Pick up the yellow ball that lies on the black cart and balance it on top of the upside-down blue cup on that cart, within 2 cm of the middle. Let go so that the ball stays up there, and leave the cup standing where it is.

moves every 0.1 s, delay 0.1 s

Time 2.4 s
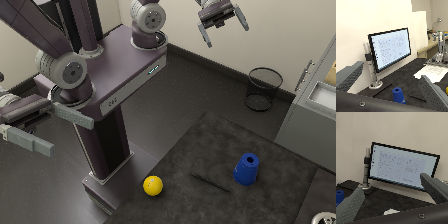C546 R452605336591507459465462415110e409545387 L546611437516507402409539488110e511549493

hold
L499503496501502501500
L496507491503505504500
L491512485505509507500
L487516480507512508496
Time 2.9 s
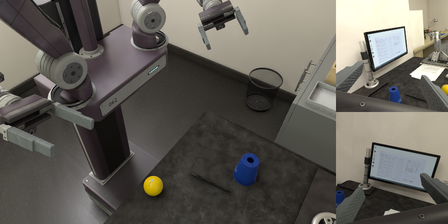C546 R452605336591507459465462415110e409545387 L545613435513509401408537491110e512549492

L484519477509514509500
L484520477510514509500
L483521479511513509500
L482521480512513508500
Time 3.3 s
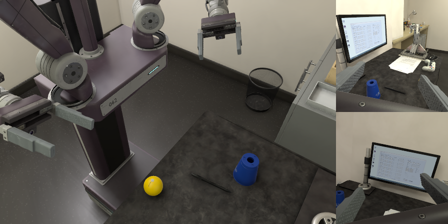C546 R452605336591507459465462415110e409545387 L538621425489523403404523516106e515550486

L481521480513513507500
L481521480513512506497
L481522480514512505500
L481522481514512505496
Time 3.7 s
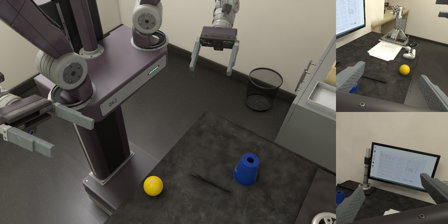C546 R452605336591507459465462415110e409545387 L530631416469538413407508537105e518551479

L481523481515511504500
L481523480515511502500
L480523479516510500500
L479523479516510499500
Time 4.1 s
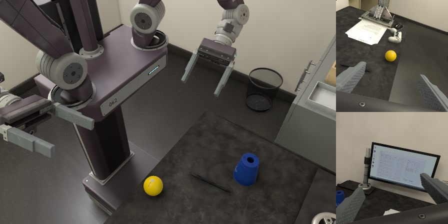C546 R452605336591507459465462415110e409545387 L523639409454551427414495551102e519553468

L479524477516509497503
L479524475517508495496
L477525472516507493500
L475525468515506491496
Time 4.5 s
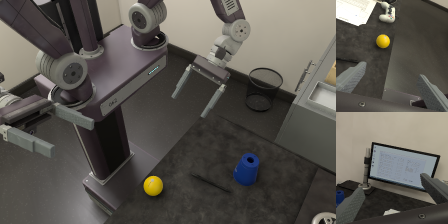C546 R452605336591507459465462415110e409545387 L514650399447568449422484560101e516555456

L473524464514504489500
L472522462511502488500
R500499501 L471521461508499488500
L470520460506497488500
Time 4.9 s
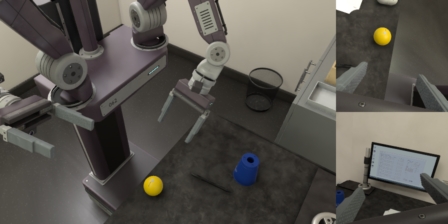C546 R452606335591507459465462415110e409545387 L501662381457585470423483562097e508558441

L470519460503494488500
L472520459500490489497
L479520464499488490507
L488520472498486493500
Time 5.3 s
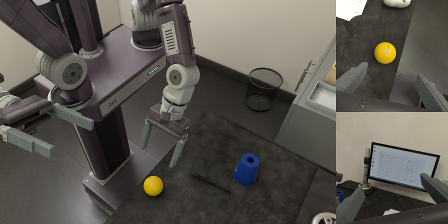C546 R452605335591507459465462415110e409545387 L490669366473592472417492555095e496563430

L498517481498487496500
L504513490498490497500
L505508496499493498500
L503503499499497500503
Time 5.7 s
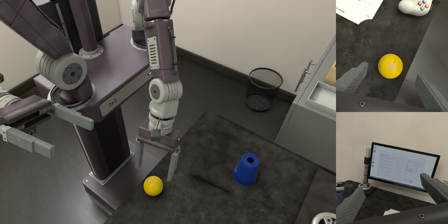C546 R452605335591507459465462415110e409545387 L488677357486593467408500539094e490568424

hold
L501500501500500500496
hold
hold
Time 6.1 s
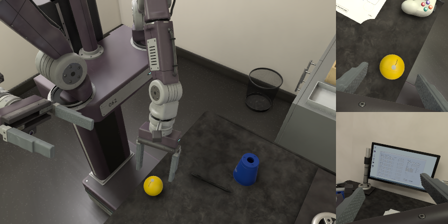C546 R452605335591507459465462415110e409545387 L488678356486593467407500537093e490569423

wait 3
L501499502
L501499503
hold
hold
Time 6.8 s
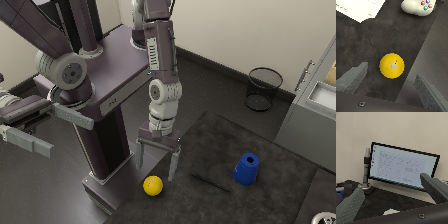C546 R452605335591507459465462415110e409545387 L488678357486593467407500537093e491569423

L500500500
L499508497
L498517494
L498526491
L497529489499499500496
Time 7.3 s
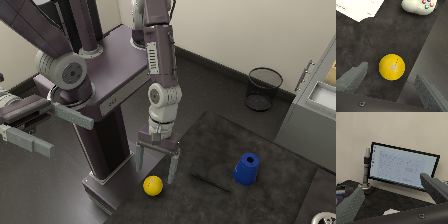C546 R452605335591507459465462415110e409545387 L488682355486593467407500537093e490572421

L497524491
L498517494499500500496
L499509497
L499504499500500500460
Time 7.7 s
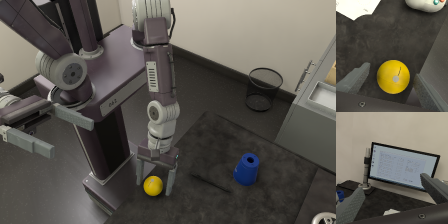C546 R452605335591507459465462415110e409545387 L487692351487593467407500537086e490580416

L500502500
hold
hold
L501493501
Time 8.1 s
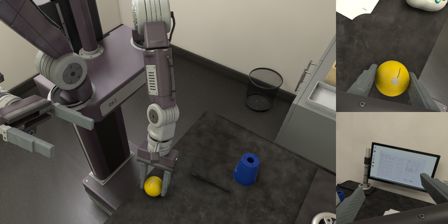C546 R452605335591507459465462415110e409545387 L486693351487593467407500537058e490582415

L502483501499499500500
L506472502499496500500
L511463503500493500500
L520458505500490500500
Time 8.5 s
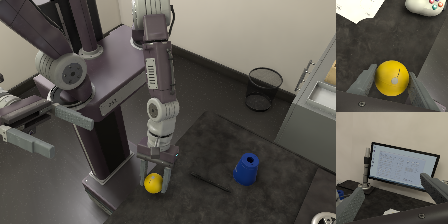C546 R452606335591507459465462415110e409545387 L487689351487593465407500536058e490577418

L530458506500488500500
L539462507500487500500
L545468509500486500500
L550474509500486500500
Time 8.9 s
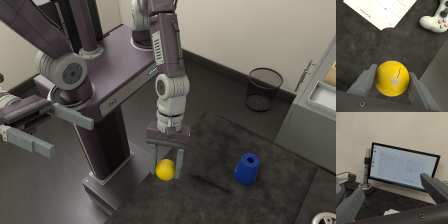C546 R452605335591507459465462415110e409545387 L499670353493593463402500519058e493566426

L554480510500486499500
L556486510500486499500
L556490510500486499500
L557494510500486500500
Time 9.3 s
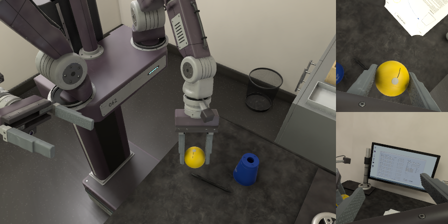C546 R452605335591507459465462415110e409545387 L517662356499592462400500501058e500563432

L557498510500486499500
L557502511500486499500
L555506511499487499500
L548509510499489499500
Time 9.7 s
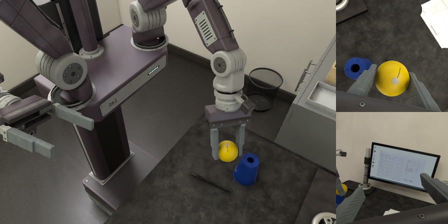C546 R452605335591507459465462415110e409545387 L543660360507593463402500479058e510566433

L538510508499492499500
L526509505500495499500
L516508504
L507504503
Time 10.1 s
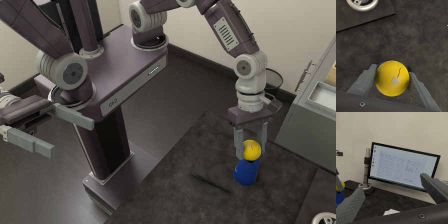C546 R452605335591507459465462415110e409545387 L559664363512592463405499468058e517571433

hold
L500499501
hold
hold
L500503501
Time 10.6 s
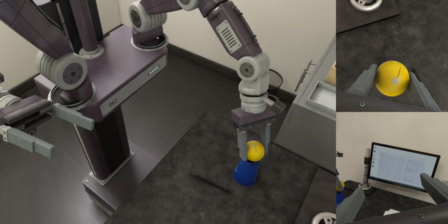C546 R452605335591507459465462415110e409545387 L562665364513592464406500467058e518573433

L500507501
L500509500
L500509500
L500506501
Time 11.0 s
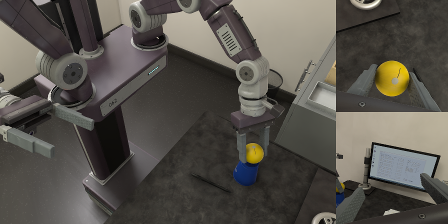C546 R452605335591507459465462415110e409545387 L562669363513592464406500467058e519574432

L500504502
hold
hold
L500500501
hold
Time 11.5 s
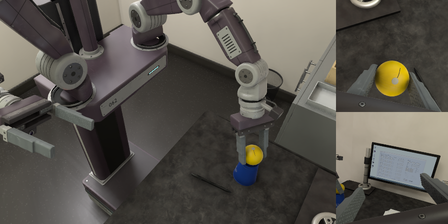C546 R452605335591507459465462415110e409545387 L562670363513592464406500467058e519575431

hold
L500500501500500500522
hold
hold
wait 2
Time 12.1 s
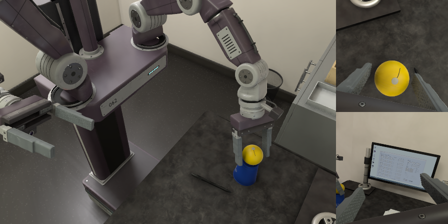C546 R452605335591507459465462415110e409545387 L562670363513592464406500467080e519575431

hold
L500495503499500500511
L499488505
L497478509500500500506
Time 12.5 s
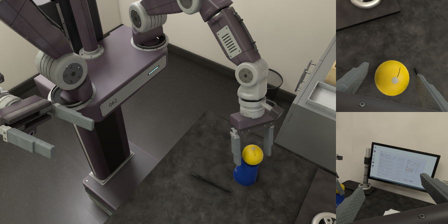C546 R452605335591507459465462415110e409545387 L562669364513592463406500467091e519574432

L495467513
L495458516500500500506
L494453519
L495456518500500500507
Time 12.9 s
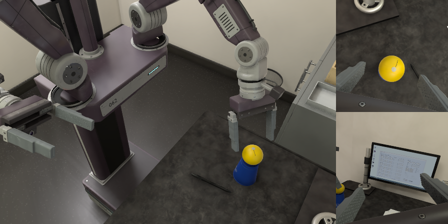C546 R452605335591507459465462415110e409545387 L560655369513592463406500467103e516566437

L496466513
L498479508501500501500
L499491504
hold
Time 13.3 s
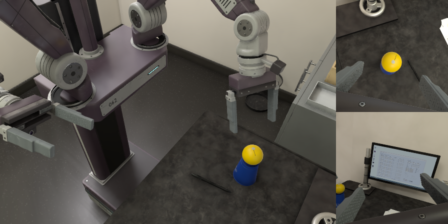C546 R452605335591507459465462415110e409545387 L558642373513592463406500467110e511558444

hold
L500499501
hold
hold
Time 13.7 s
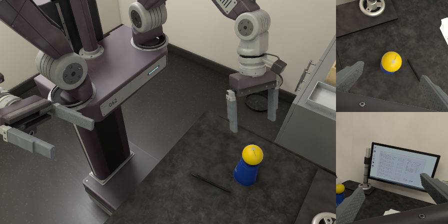C546 R452605335591507459465462415110e409545387 L558642373513592464406500467110e511558444

hold
hold
hold
hold
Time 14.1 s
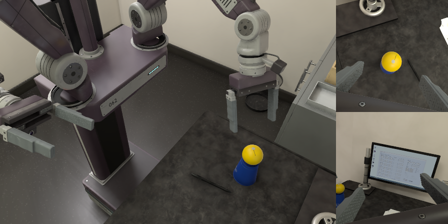C546 R452605335591507459465462415110e409545387 L558642373513592464406500467110e511558444

hold
hold
hold
hold
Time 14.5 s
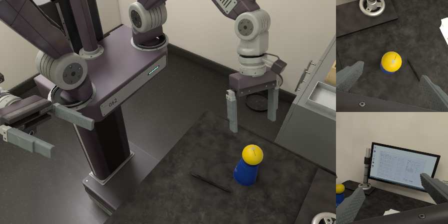C546 R452605335591507459465462415110e409545387 L558642373513592464406500467110e511558444

done
